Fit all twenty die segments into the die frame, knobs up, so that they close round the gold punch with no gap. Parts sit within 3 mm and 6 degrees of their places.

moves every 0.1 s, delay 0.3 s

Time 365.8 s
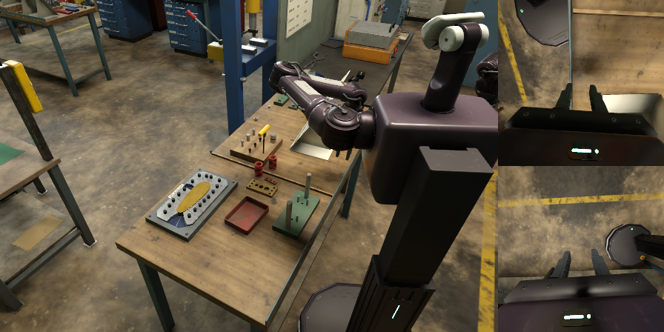C540 R722693525517598492455501410040e737605467 L592719526501600501415500553032e525623512

B534486504
B527489503
B517493502
hold
hold
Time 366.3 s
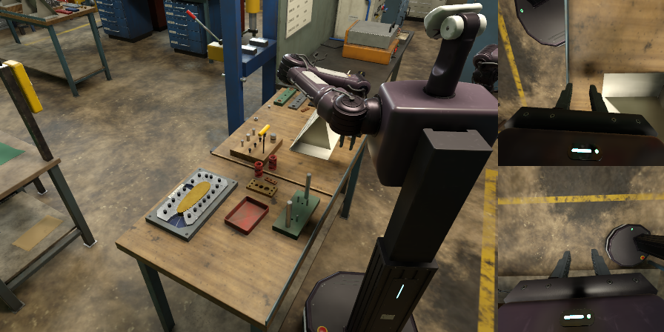C540 R731694547517598491457499410040e745605486 L600720546500600500414500552032e533623528

hold
hold
hold
hold
hold
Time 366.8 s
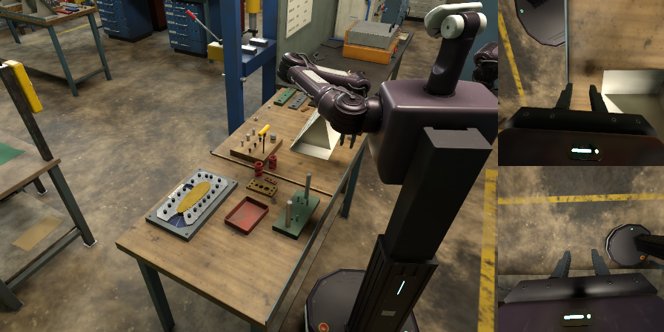C540 R730693546517598492457500410040e746605487 L600720545501600501414500552032e533623529

hold
hold
hold
L502501507
L507502517
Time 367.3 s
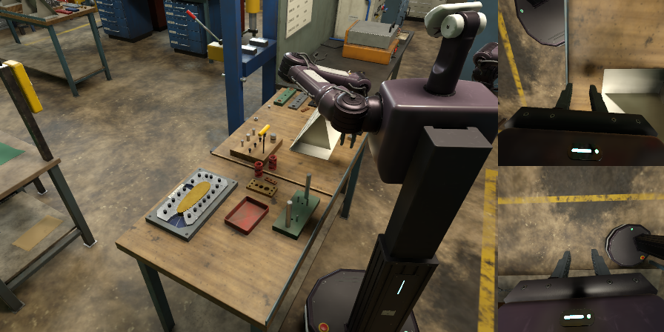C540 R730693547517598492457500410040e746605488 L600720546500600500414500552032e533623530

L513503528
L517502536
L519502539
L519503539e535501512
L517504539500500500500
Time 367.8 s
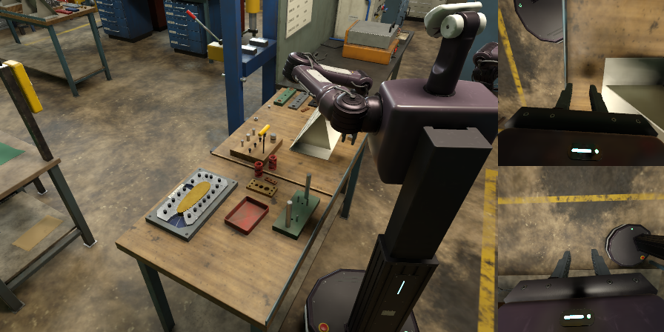C540 R730693547517598492457500410040e746605488 L606721558500600500414500552032e541625534

L516504540
L515505539
L515507538
L513513535
L510520530
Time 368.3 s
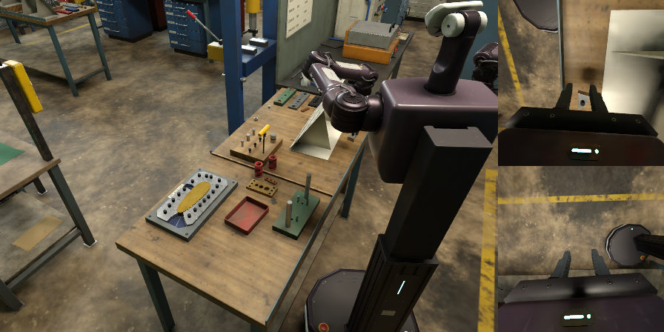C540 R730694547517598492457500410040e746605488 L616724580500600499414500552032e561627539

L505523518
L501522506
L498518500
L497511498
L498505498
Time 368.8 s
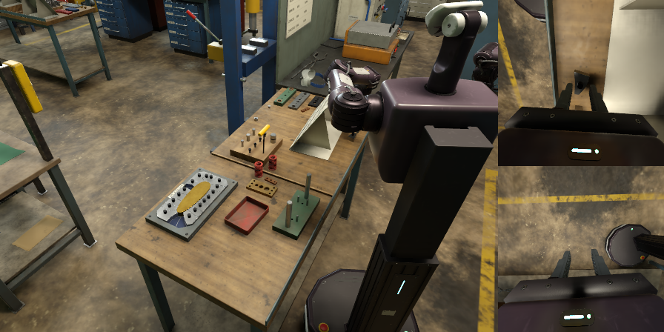C540 R731694547517598492457500410040e746604488 L621735594500600499414500552032e578636539

hold
hold
hold
hold
hold
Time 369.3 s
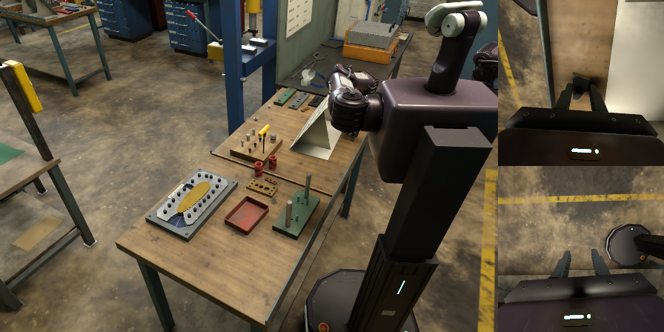C540 R730693547517598492457500410040e746604488 L621738594500600500414500552032e579639539

hold
L498499497
hold
hold
hold
L499499498
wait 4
L501500498
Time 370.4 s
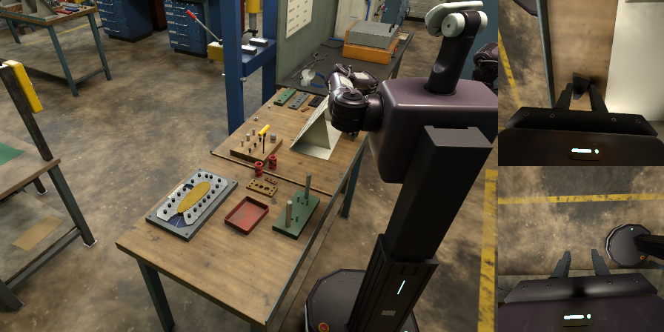C540 R730693547517598492457500410040e746604488 L621738594500600500414500552032e579638539

L502500499500500500468
L501500499
hold
hold
hold
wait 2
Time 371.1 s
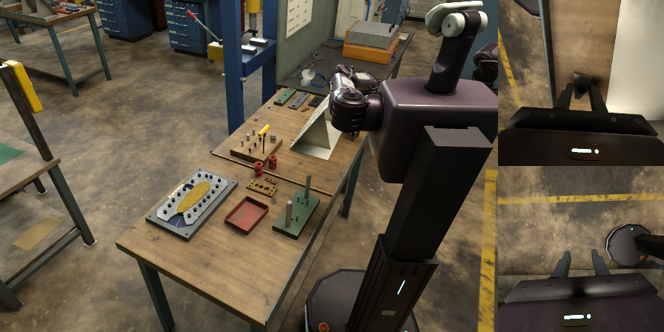C540 R730693547517598492457500410040e746604488 L622738594500600500414500552027e580639539

hold
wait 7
L498489498
L497478496
L495467489e483476503
L491463479
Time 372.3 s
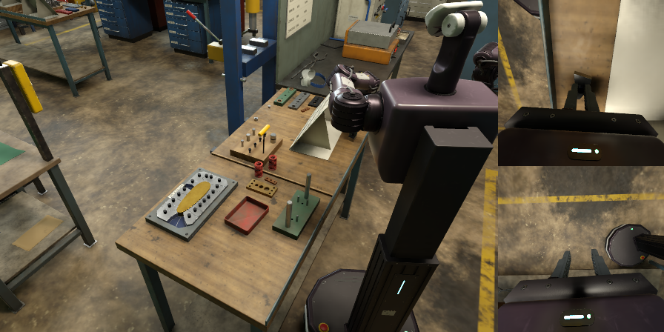C540 R730693547517598492457500410040e746604488 L621738594500600500414500552012e580638539

L485474467500499500500
L479489456
L476496453499499500500e457494494
L474497453499498500500
L474498453499498500500
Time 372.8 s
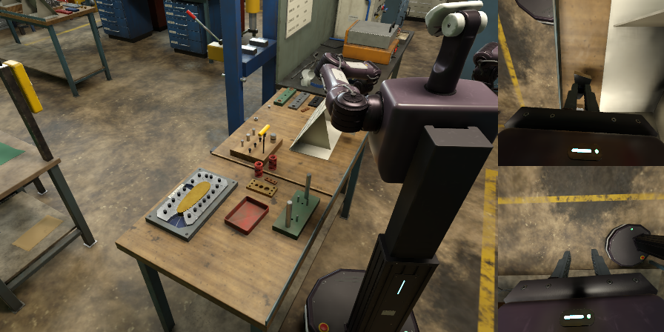C540 R730693547517598492457500410040e746604488 L617724583500600501414499551012e560627539

L474497453e464497488
L475498453500499500500
L476500453500498500500
L474502454499498500500
L473500456499498500500e471500482
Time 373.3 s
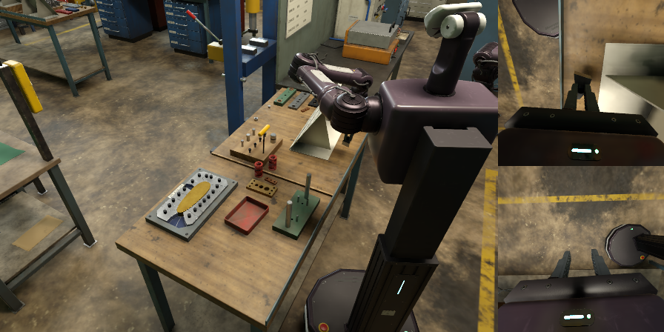C540 R730693547517598492457500410040e746604488 L603722558500600500413500549012e537625532

L468498458
L463496462500499500500
L458496468500498500500
L455496474
L451496480499498500500
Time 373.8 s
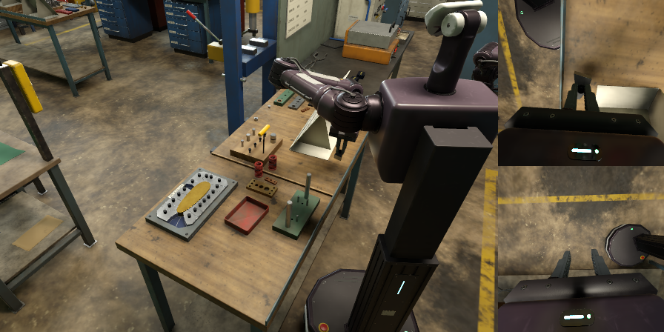C540 R730693547517598492457500410040e746604488 L588723534500600500411500546012e518626519

L448496486
L446497491500498501500
L446498492
L448498489500498500500e488516436
L450498485
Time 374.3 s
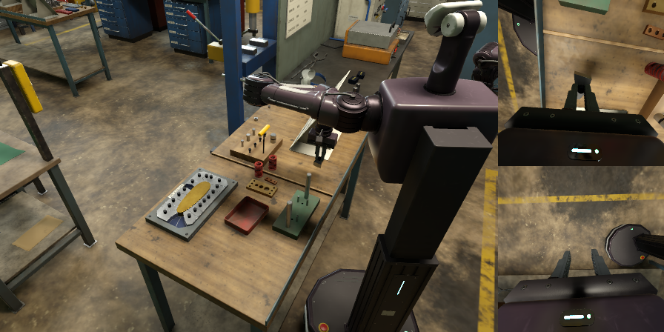C540 R730693547517598492457500410040e746604488 L561721522501600500410501543012e498630486

L452497480500499500500
L453496477500498501500e505496446
L455499474500498501500e508484453
L457502473500499501500e510477460
Re499503501 L456501472500498501500e512473465
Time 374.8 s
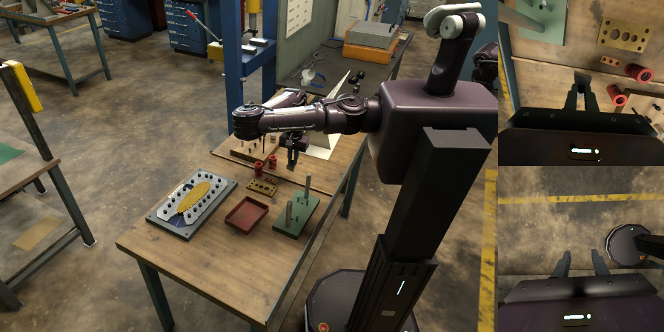C540 R730693547517598492457500410040e746605488 L533720514501600500408501540012e496635450

L455498472e514469470
L454497471500499500500
L453496473500498500500
L454499474500498501500
L455500476
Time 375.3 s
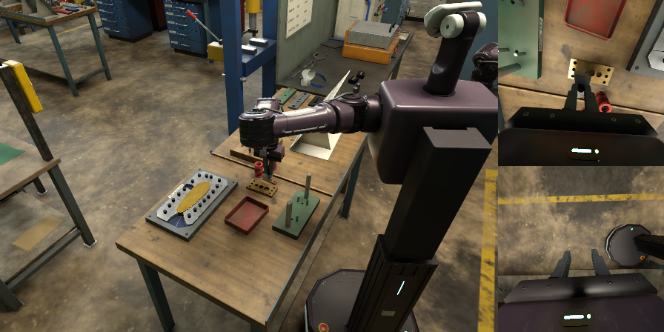C540 R730693547517598492457500410040e746605488 L508720499500600500407500538012e504621430

L456500477500498500500
L458500476500498500500e503499496
L457500475
L457500475500498501500
L456500475
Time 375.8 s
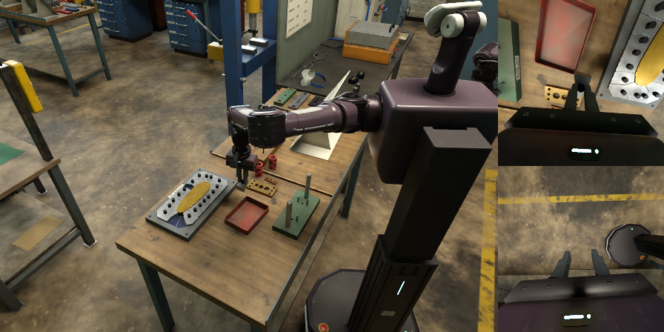C540 R730693547517598492457500410040e746605488 L483720486501600500406501534012e508618424

L455500476500499500500
L455500476500498500500
L456500476500498501500e491506515
L456500475
L456499475500498501500
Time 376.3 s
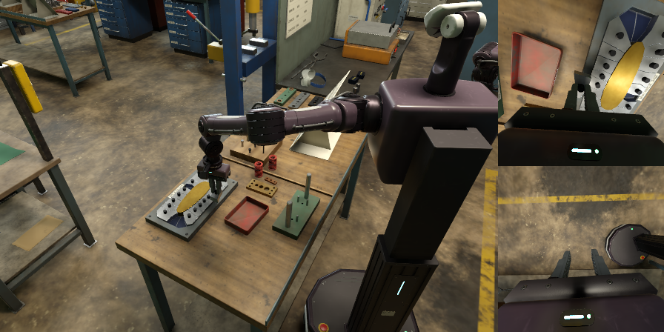C540 R730693547517598492457500410040e746605488 L458721472501600500405501532012e505617429

L455499475
L457501477500498501500
L467508483
L479515489500498501500
L490513494
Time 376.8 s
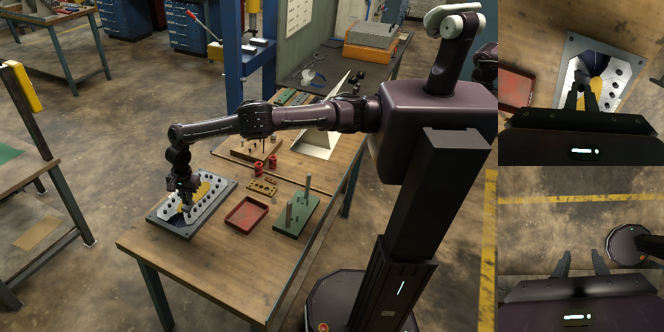C540 R730693547517598492457500410040e746605488 L432722459501600500404500529012e499623443

L497508496
L501503497
hold
hold
hold
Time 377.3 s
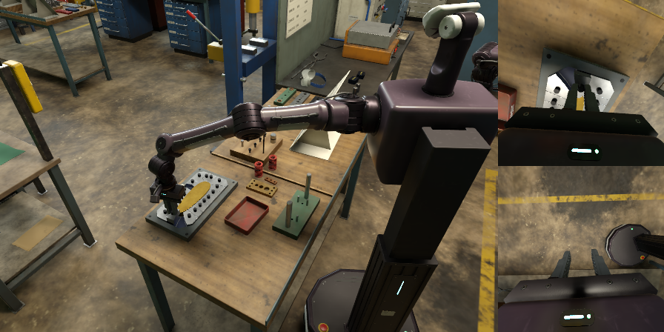C540 R730693547517598492457500410040e746605488 L424729455500600500404500527012e496629450

hold
hold
L502498499
L503498499
L503498499
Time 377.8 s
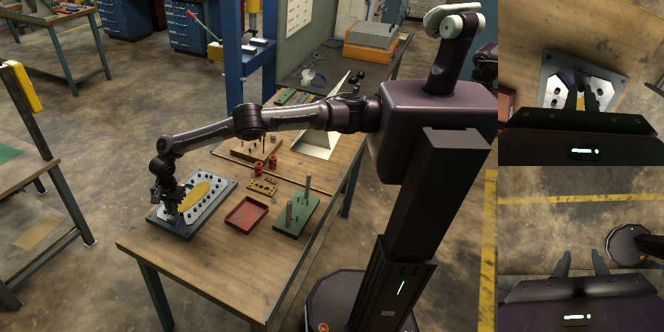C540 R730693547517598492457500410040e746605488 L424729455500600500404500527012e496629450

hold
hold
hold
hold
hold
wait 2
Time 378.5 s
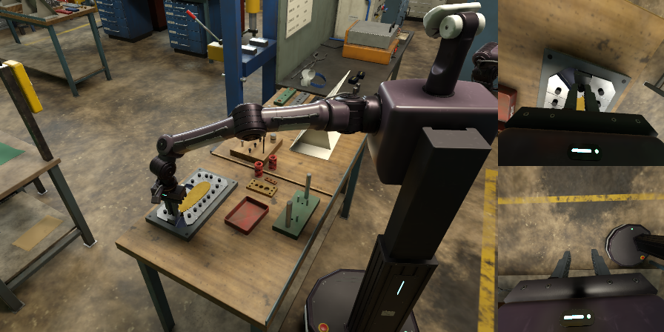C540 R730693547517598492457500410040e746605488 L425729455500600500404500527012e496629450

hold
L501499500500502500500
L501500500500503499500
L500501500
L500501500
L500500500
L500500500
L500499500
L500498500
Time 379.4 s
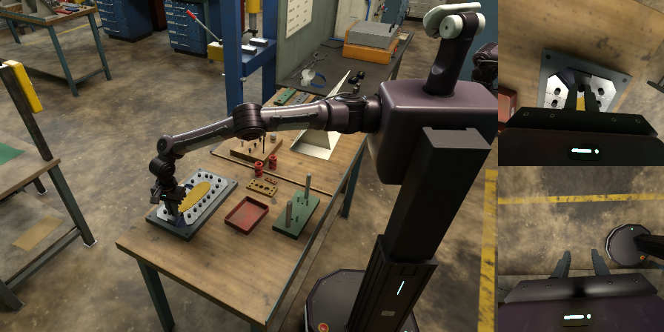C540 R730693547517598492457500410040e746605488 L424730455501600500404501529012e496630452

L500498500
hold
hold
hold
hold
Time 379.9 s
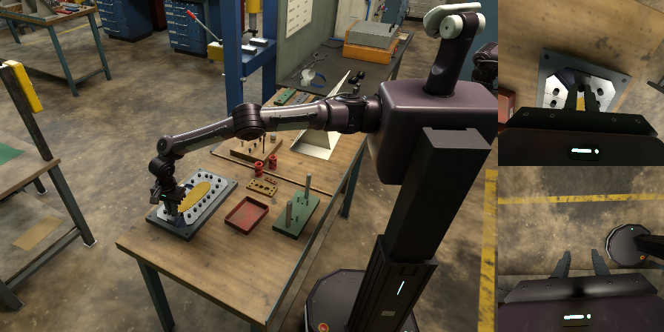C540 R730693547517598492457500410040e746605488 L424730455501600500404501529012e496630453

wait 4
L501500499
L501501499
L501502500
L501502500
L501502500
L501503500
L501503500
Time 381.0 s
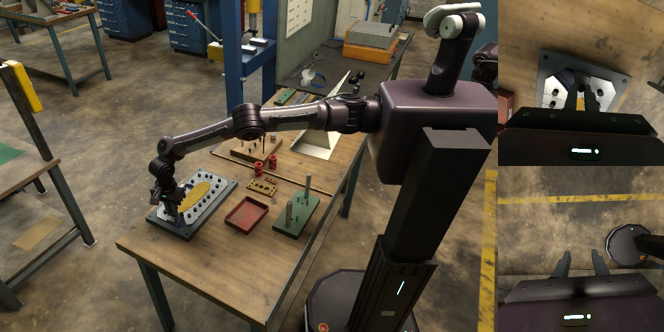C540 R730693547517598492457500410040e746605488 L424732455501600500404501529012e496631453

L501502500
L501502500
L501501501
hold
hold
